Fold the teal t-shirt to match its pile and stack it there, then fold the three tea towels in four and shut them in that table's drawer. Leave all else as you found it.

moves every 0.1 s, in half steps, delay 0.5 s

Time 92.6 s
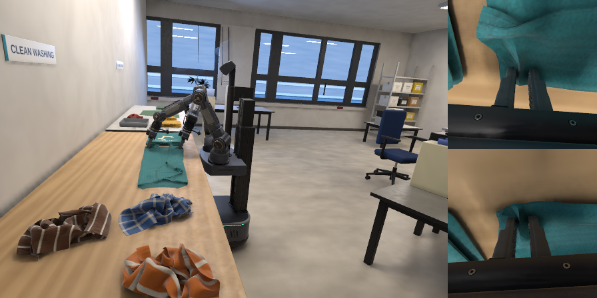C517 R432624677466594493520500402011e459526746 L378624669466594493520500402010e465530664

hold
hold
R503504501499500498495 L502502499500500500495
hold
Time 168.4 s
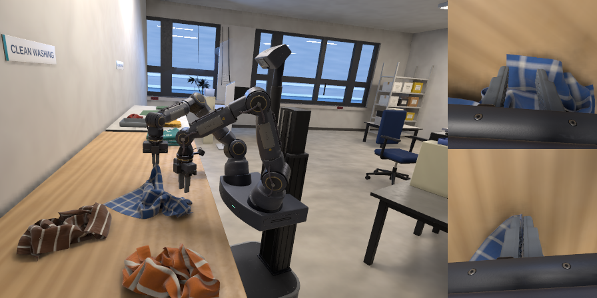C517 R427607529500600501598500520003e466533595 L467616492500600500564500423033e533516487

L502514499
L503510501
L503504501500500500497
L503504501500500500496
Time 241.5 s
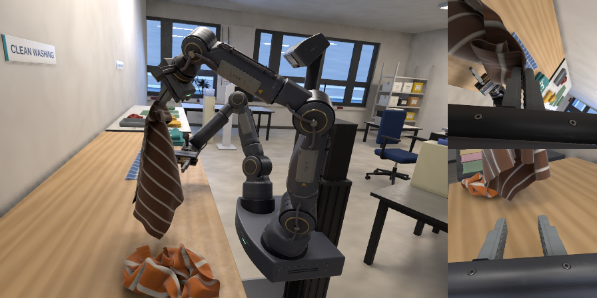C517 R459592491483520404402500518038e522525566 L454518438446565553441426531003e556513400

R502498496500502500497 L485498498498462497500
R502498496500502500495 L483496499498462497500
L484496501498462497500
L486498500501462497500
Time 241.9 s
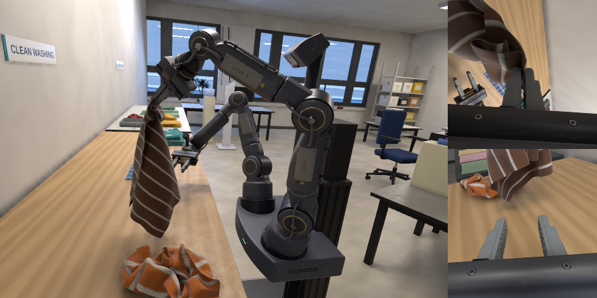C517 R459591490482520404402500519038e523525566 L450517438436568536432428515003e556512402

R502500499500502500500 L486498497513468499500
L486498497524474501500
R502498496500502500500 L482498495531476504500
R502498496500502500503 L482500497531476504500
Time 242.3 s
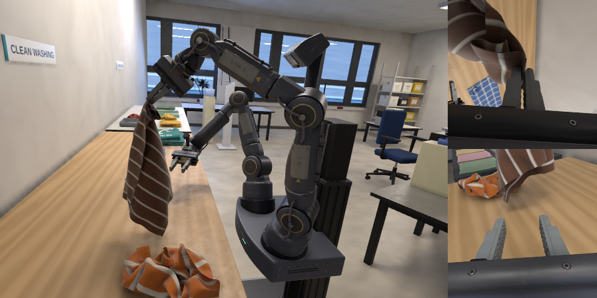C517 R459591490480521404402500520036e523525566 L446517437431571514428431495003e552512409

R502498496500504500500 L483500496531478504500
L483500496531478504500
R501498497500502500500 L483498496531478504500
R501498497500502500503 L485498498531476504500
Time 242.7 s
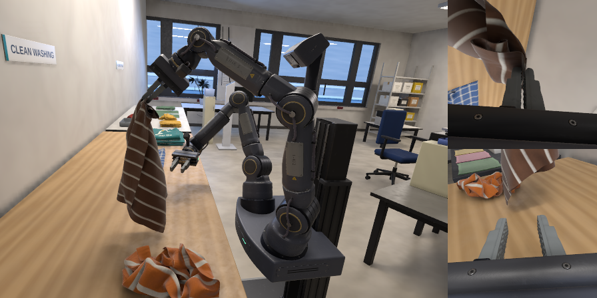C517 R459592490480521404402500521036e523525565 L443517437430571506430433475003e550512411

R501498494500502500494 L485498498533476503500
L485496498531478504500
R502498496500502500500 L483498496531478504500
R501498497 L485500498531476504500
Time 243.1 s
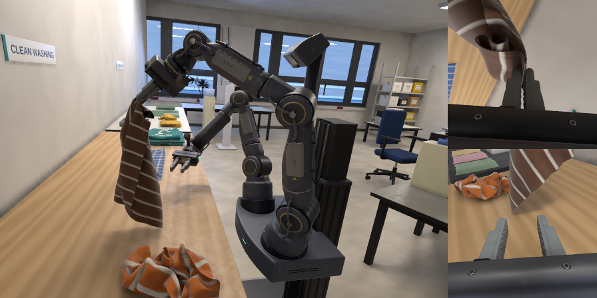C517 R459591489478521405403500523036e524524565 L439517437427567509438440450003e549512411

R501498497500502500500 L486498497531476504500
R501498497500502500500 L487496499531478504500
R501498494500504500500 L491498496531478504500
R503498493501504502503 L493498497531476504500e506498510
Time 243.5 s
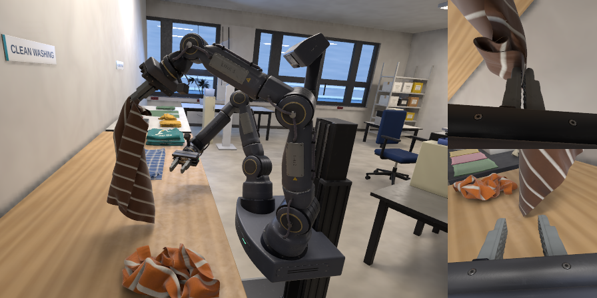C517 R458591488477521405403500524033e524524565 L435517436423563511450452428003e549512411

L495496496527474504500
R502498496 L494498499519472504500
R501498494500502500500 L495500496512468504500
R500498493500502500503 L497500495508464505500
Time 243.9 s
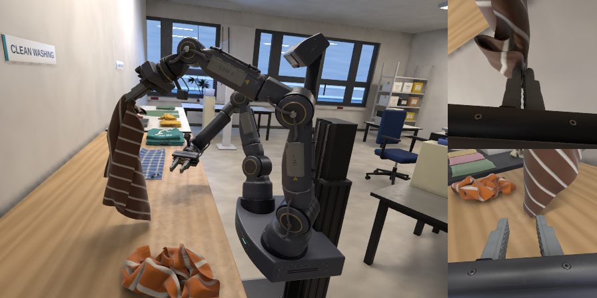C517 R458591488475520405403500525033e524524565 L431517436420559512464469412003e548512411

R500498493500502500503 L497498495506462506500
R500498493500502500497 L497498495506462506500
R502498492 L498500494506462506500
R502498492 L499498491506462506500
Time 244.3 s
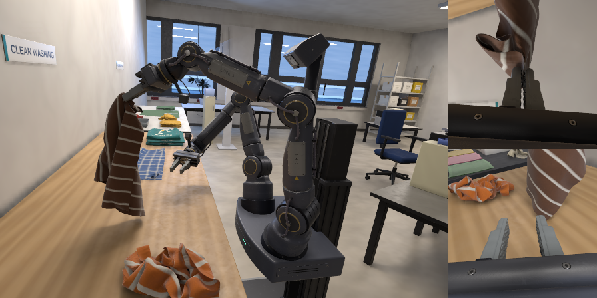C517 R458591487473521406404500527033e525523564 L429517436416554507482486403003e550512414

R502498492500502500500 L499498491506462506500
R501498490e497504507 L499498491506462506500
R501498490 L501500490506462506500
R501498490500502500500 L501500490506462506500
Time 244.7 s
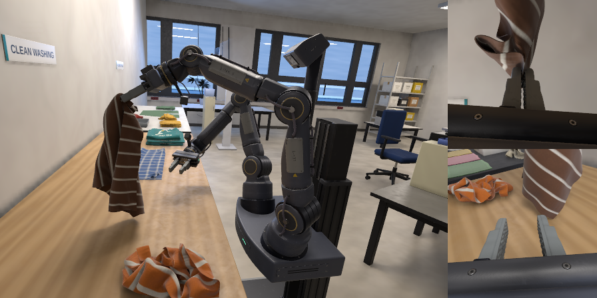C517 R458591486472521406404500529036e525523564 L428517435415552488509491401003e549511421

R502498489 L500500488506460506500
R502498489500502500503 L501498487508460505500
R502498489 L501498487507462503500
R501498487 L503498486505462504500
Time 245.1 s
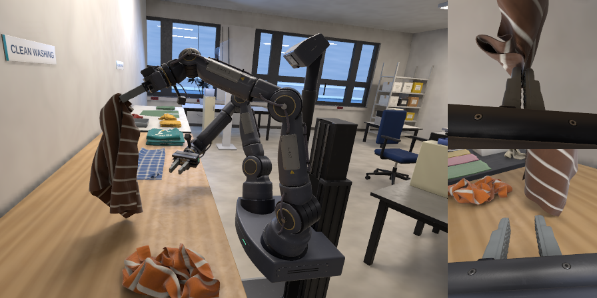C517 R458591484471521407404500530030e524523564 L427517433419550468535496406003e546512430

R501496487500502500500 L504500488506462506500
R500496488500502500495 L502500489506464506500
R502498492 L502500489505470504500
R501498494 L504500491501480502500
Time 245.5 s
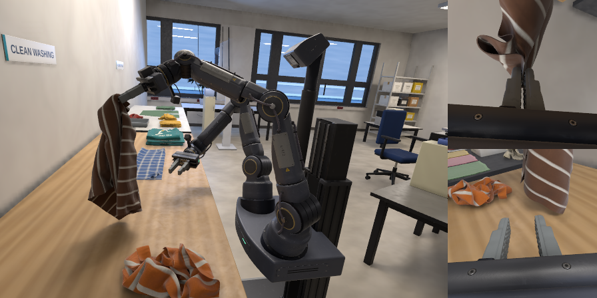C517 R458591482470521407405500531030e524524564 L427517431429549449560502420003e539515440

R502498496500502500505 L506498494501490502500
L505498497
R503498498
hold
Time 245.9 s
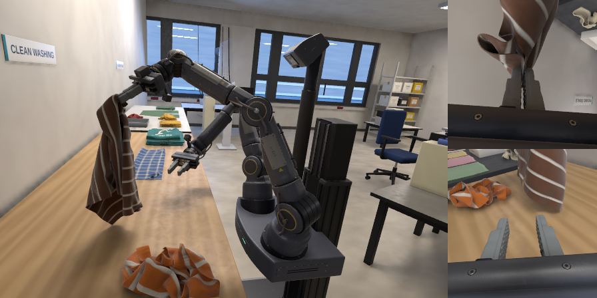C517 R457590480469521407405500532033e523524564 L427517429443550434578508438003e528522447

hold
hold
hold
hold
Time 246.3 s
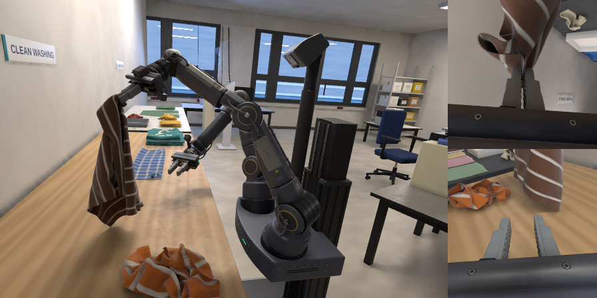C517 R457590479468521407405500533028e523524564 L427517428449550430584509446003e523526449

hold
hold
hold
hold
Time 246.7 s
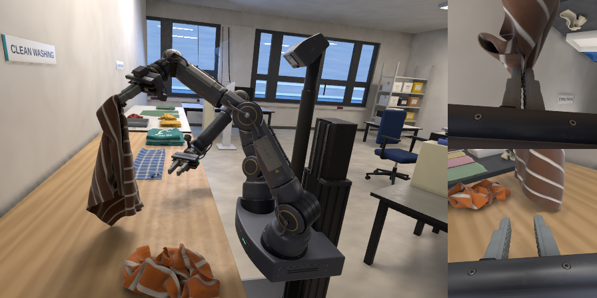C517 R457590479468521407405500533028e523524564 L427517428449550430584509446003e523526449

hold
hold
hold
hold
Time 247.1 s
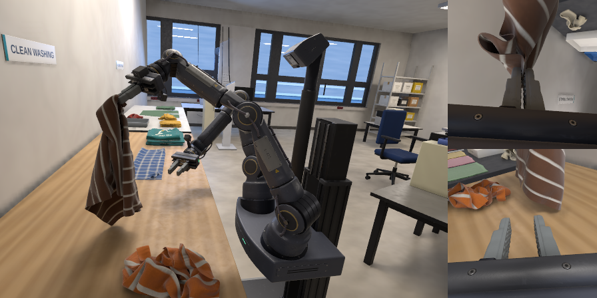C517 R457590479468521407405500533028e523524564 L427517428449550430583509446003e523526449

hold
hold
R502500496 L503496498500506500500
R502502496501498502500 L505496497500514500500
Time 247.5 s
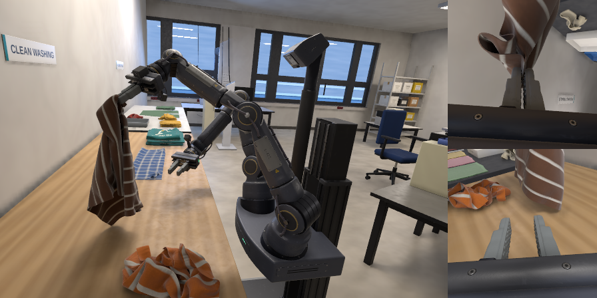C517 R457590479468521407405500533028e523524564 L427517428449550430583509446003e523526449

R501502494 L508492497500524500500
R498504494502498499500 L510492496500530500500
R497506492502498499500 L510492496500532500500
R497506492 L510492496500534500500
R498504494502498499500 L508490497500534500500
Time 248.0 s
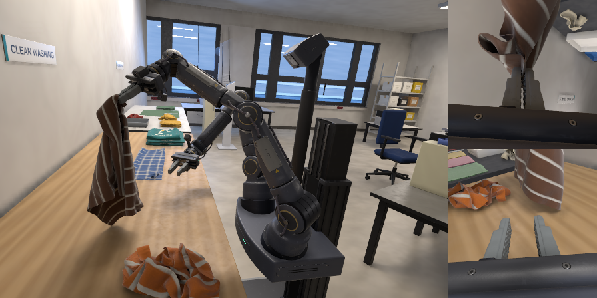C517 R457591479468521407405500533028e523524564 L427517428448550431583509445003e524525449

R498504494 L510490496501534502500
R498506494503498501500 L509492499501534502500
R498506494 L508492497500534500500
R498506494502498499500 L506490498502532499500
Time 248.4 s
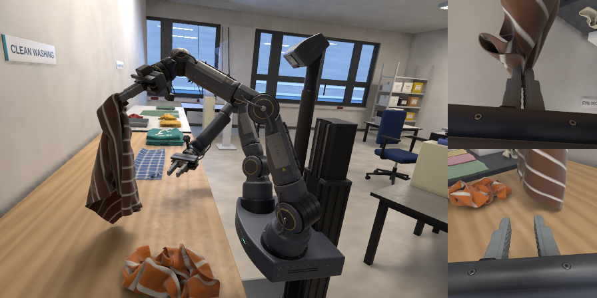C517 R457592478470522407405500531028e521525565 L428516428436550441571508430003e535517443

R498506494502498499500 L508490497502532499500
R498506494 L508490497500532500500
R498506494 L508492497500534500500
R498506494502498499500 L507492496500534500500
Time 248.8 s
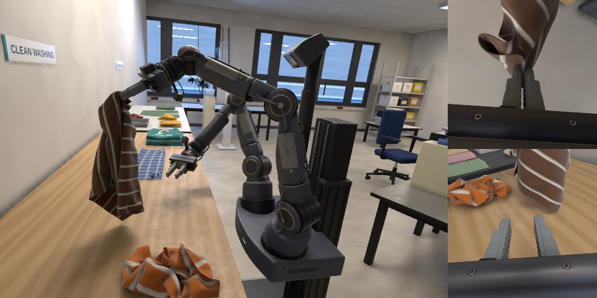C517 R456593477471523407405500530028e519526565 L429515428423549459552509415003e545512432

R498504494502498499504 L508492497500534500500
R498504494503498501500 L508490497500534500500
R498504494 L510490496500532500500
R498504494502498499497 L508490495501532502500
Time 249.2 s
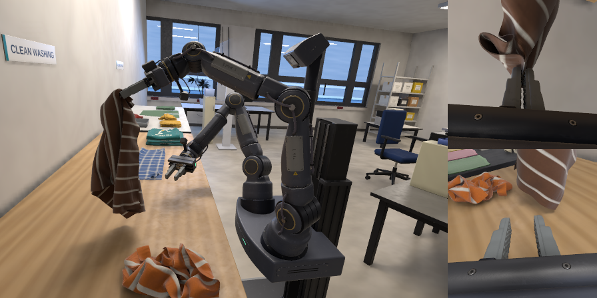C517 R455595476472524407404500528028e517527566 L430513428416550477531508405003e550511422

R498504494 L508492497501532502500
R498506494500498500500 L506492498500534500500
R498506494501498502500 L507490500500534500500
R497504495503498501500 L506490498500534500500
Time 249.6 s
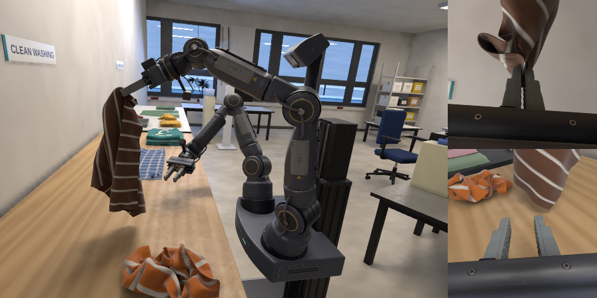C517 R455596475473525407404500527032e515528566 L431512427414550498507508401003e553511413

R497502495502498499500 L508490497500534500500
R497504495502498499500 L506492498500532500500
R497506495 L506492498500532500500
R500504496500498500500 L506494498500526500500
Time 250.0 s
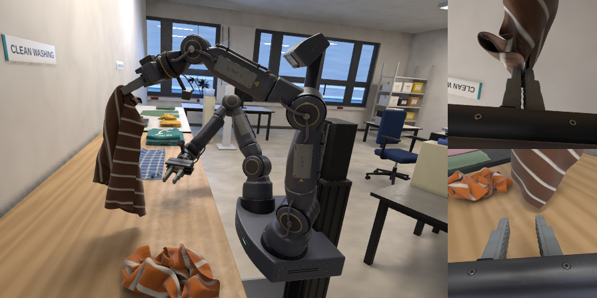C517 R454597474475526407403500526029e513530566 L432510427415550518484508402003e553512407

R501502497500498500500 L506494498501518502500
hold
L504496500500504500500
hold
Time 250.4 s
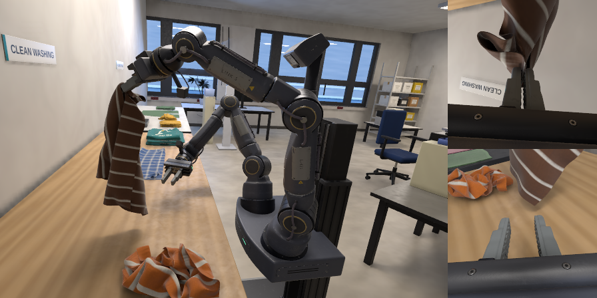C517 R453598473476527407403500525029e511531566 L433508426422550538461508408003e549513404

L503498501500500500500
hold
hold
hold
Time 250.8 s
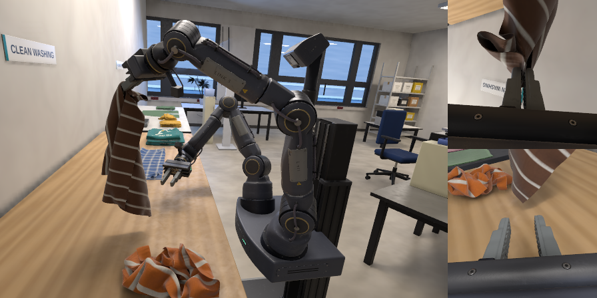C517 R452599472477527406403500524029e510531566 L434508426428550548449509414003e546514403

hold
hold
hold
hold
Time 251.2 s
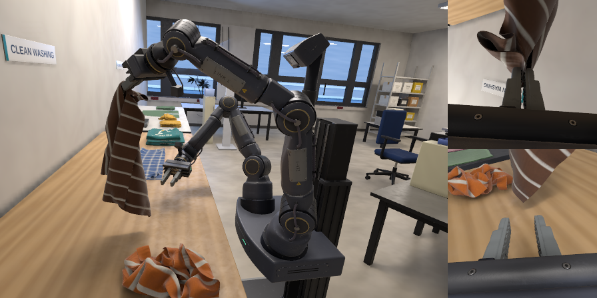C517 R452599472477527406403500524029e510531566 L434507426428550548449509415003e545514403

hold
hold
hold
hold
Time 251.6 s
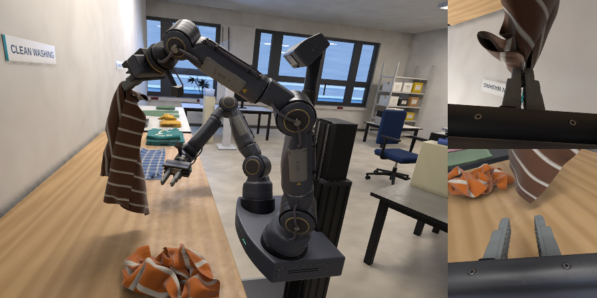C517 R452599472477527406403500524029e510531566 L434507426428550548449509415003e545514403

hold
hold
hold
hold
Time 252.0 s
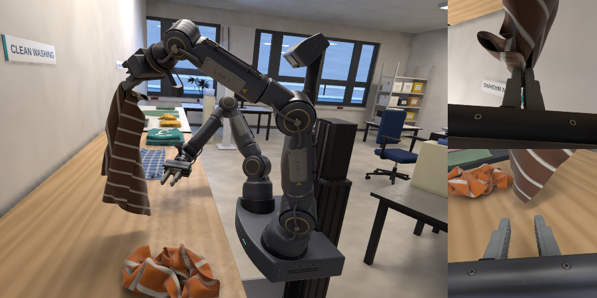C517 R452599472477527406403500524029e510531566 L434507426428550548449509415003e545514403

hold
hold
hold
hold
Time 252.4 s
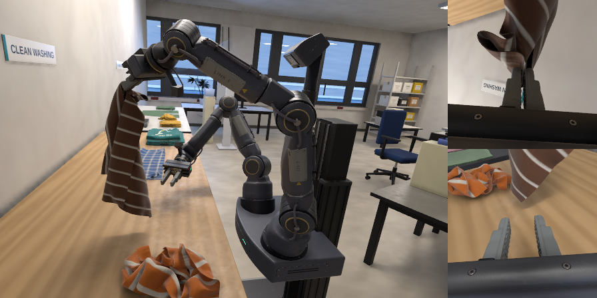C517 R452599472477527406403500524029e510531566 L434507426428550548449509415003e545514403

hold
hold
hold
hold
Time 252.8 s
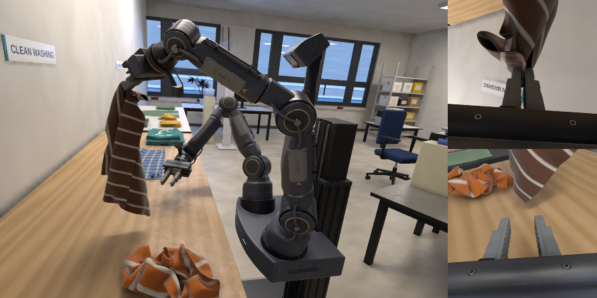C517 R452599472477527406403500524029e510531566 L434507426428550548449509415003e545514403

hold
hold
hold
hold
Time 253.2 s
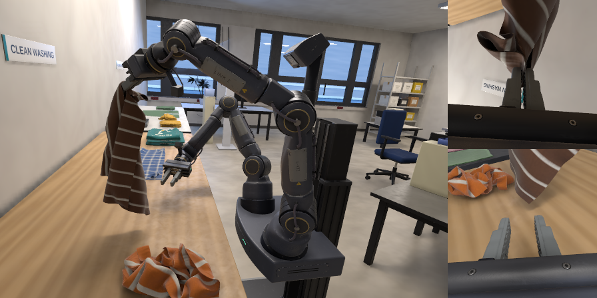C517 R452599472477527406403500524029e510531566 L434507426428550548449509415003e545514403

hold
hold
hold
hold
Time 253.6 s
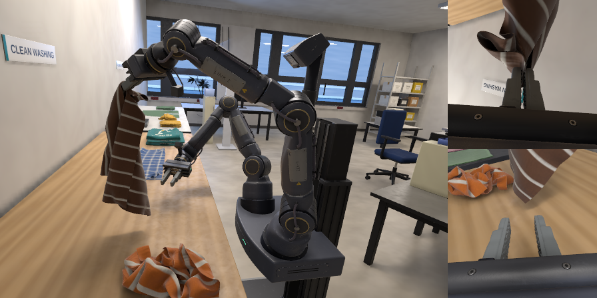C517 R452599472477527406403500524029e510531566 L434507426428550548449509415003e545514403

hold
R488500496500494500505
R474500493500486500500
R459500488500476500500 L502500499
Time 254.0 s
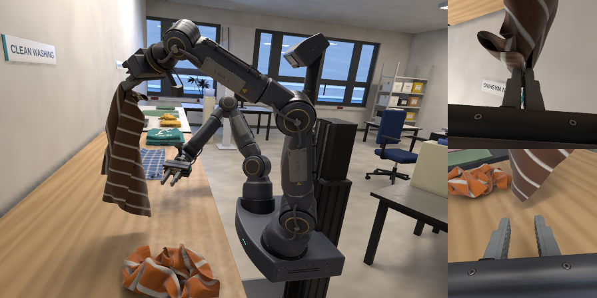C517 R452599472477527406403500524029e510531566 L434507426428550548449509415003e545514403

R454502484498470501509
R455504479498468501500
R462506477500468500503
R471508473500468500500
R478510473500468500503
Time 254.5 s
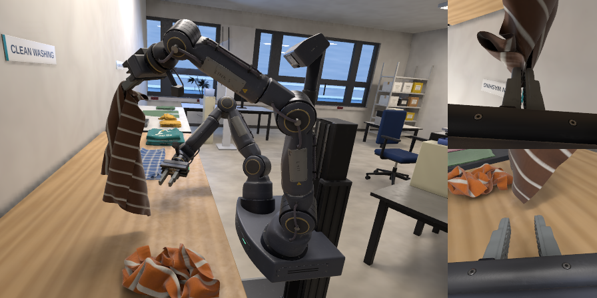C517 R450599471482527406402500519029e506533565 L434507426428550548449509415003e546514403

R487510473498468501500
R495510470498470501500
R503518460497470499500
R509522447497468499500
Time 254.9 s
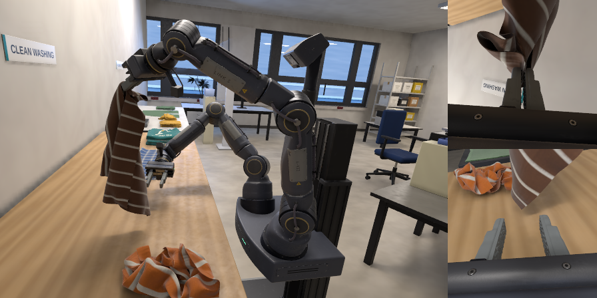C517 R440600467506527404400500494041e489544559 L434508426428550548449509415003e546514403

R513526435497470499500
R516526425499472498500
R525524427500484500500
R532520432
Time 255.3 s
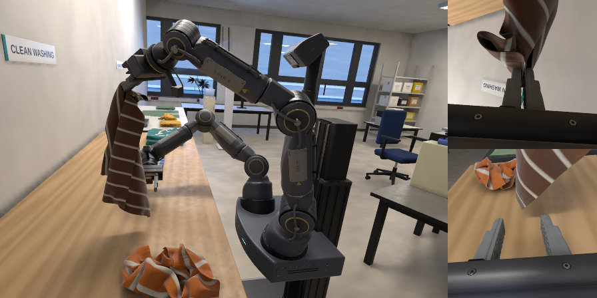C517 R437603462525526407403500474044e481550553 L434508426428550548449509415003e546514403

R532514449498500501500
R523508466
R514502484500500500500
R506500494
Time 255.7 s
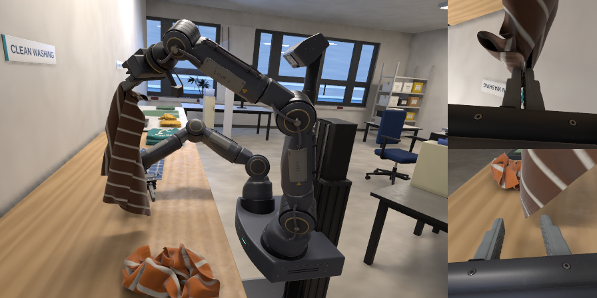C517 R440609447547524415412501452044e470562537 L434508426428550548449509414003e546514403

hold
hold
hold
hold
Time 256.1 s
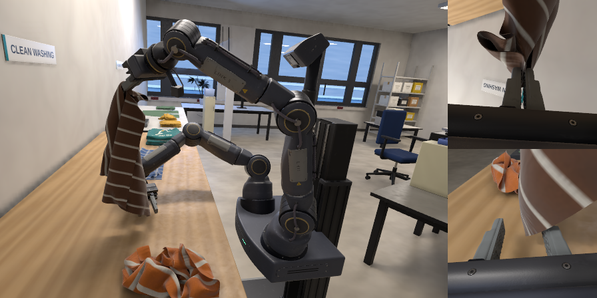C517 R445612438548524415413500451044e469563534 L434508426428550548449509415003e546514403

R501498502
R502498503
hold
hold
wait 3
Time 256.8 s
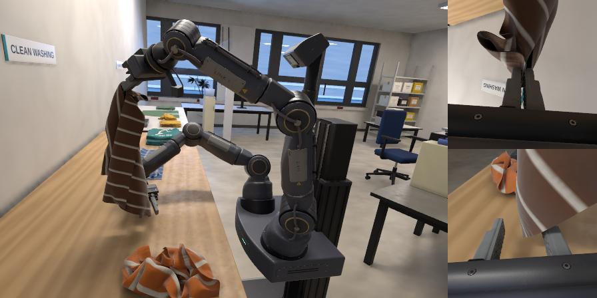C517 R445612437548524415413500451044e469563534 L434508426428550548449509415003e546514403

hold
R500498500500500500484
R499498498500500500470
hold
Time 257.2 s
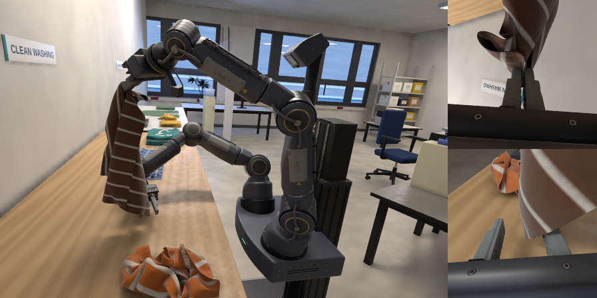C517 R445612437548524415413500451044e469563534 L434508426428550548449509415003e546514403

R500498500
R500498500500500500474
hold
hold
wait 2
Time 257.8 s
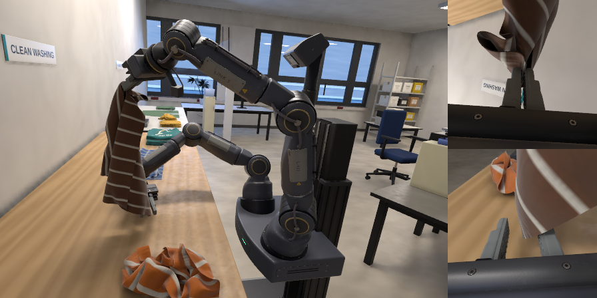C517 R445612437548524415413500451026e469563533 L434508426428550548449509415003e546514403

hold
hold
hold
hold
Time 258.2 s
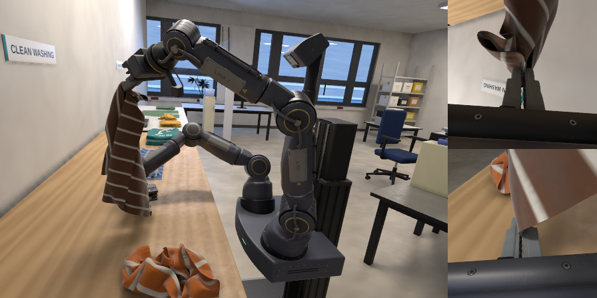C517 R445612437548524415413500451002e469563533 L434508426428550548449509415003e546514403

hold
hold
hold
hold
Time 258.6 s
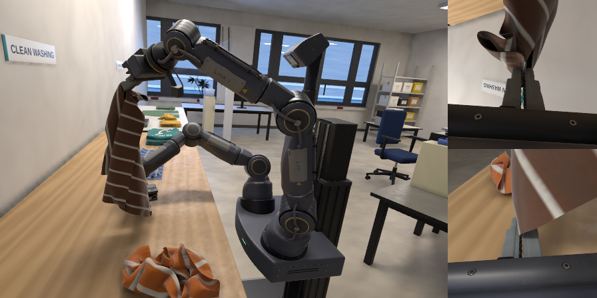C517 R445612437548524415413500451002e469563533 L434508426428550548449509415003e546514403

hold
hold
hold
hold
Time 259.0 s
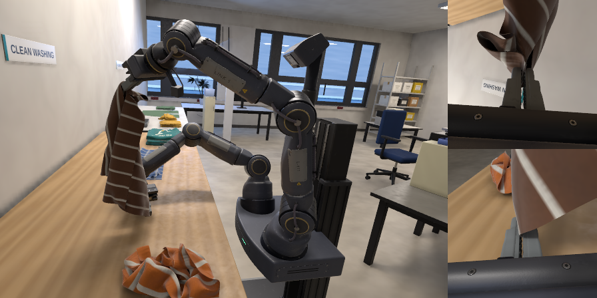C517 R445612437548524415413500451002e469563533 L434508426428550548449509415003e546514403

hold
hold
hold
hold
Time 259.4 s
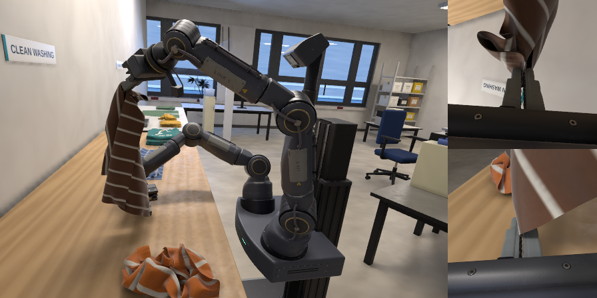C517 R445612437548524415413500451002e469563533 L434508426428550548449509415003e546514403

R504496521501502502500 L514502496499504498500
R506492543504504502500 L525508491497506495500
R510484567507508503500 L539512487496510493500
R513478577508508505500 L547514484492512491500
R515476583508510505500 L550516482492514491500
R515474583509508504500 L550516485494514490500
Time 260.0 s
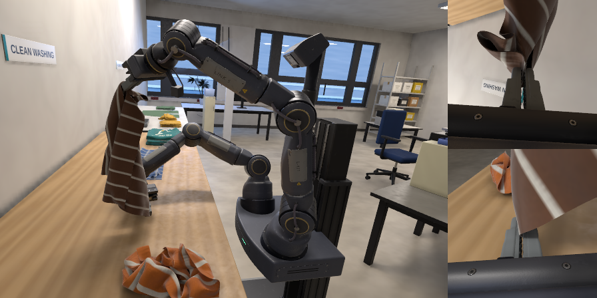C517 R445612437548524415413500451002e469563533 L434508426428550548449509415003e546514403

R516470580509508504500e550454549 L546518490494514490500
R514466581510510505500 L546518490491514489500
R516464577510510505500 L546518490488516493500
R516460577513508506500 L546520490487518499500
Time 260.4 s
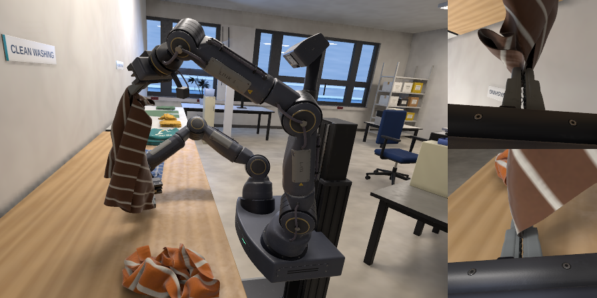C517 R446609448543528414410500455002e475555543 L440510424433555551444508418003e549514401

R517460575514508507500 L544518491485520502500
R518458574515508509500 L542518492482524505500
R520452575515510509500 L541518490481526507500
R518448574515510509500 L541520490481526507500
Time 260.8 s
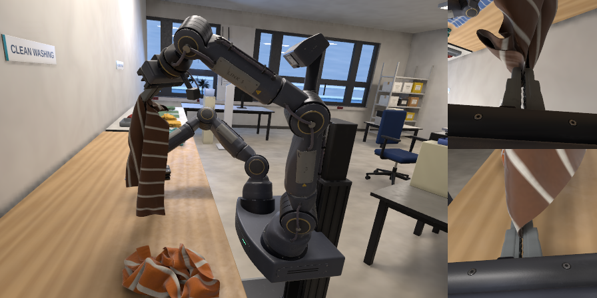C517 R449603465536535413408500462002e485545553 L450514421442562554437508423003e552514400

R517442572515508509500 L542520492481526507500
R519442566517508508500 L539518494481524507500
R516438563517510508500 L538520497481524507500
R515436561515510509500 L539524499481526507500
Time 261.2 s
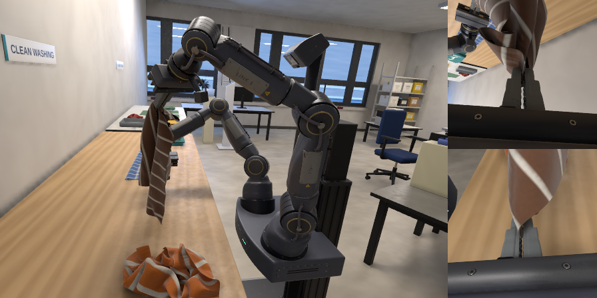C517 R452595481528545415405498468002e500533558 L458518419450567554426500432003e557514398

R516438559515508509500 L538526500481524507500
R516434554515508509500 L534526502481522507500
R518432550515506512500 L533528503484518505500
R517432546514504515500 L531528504488512500500
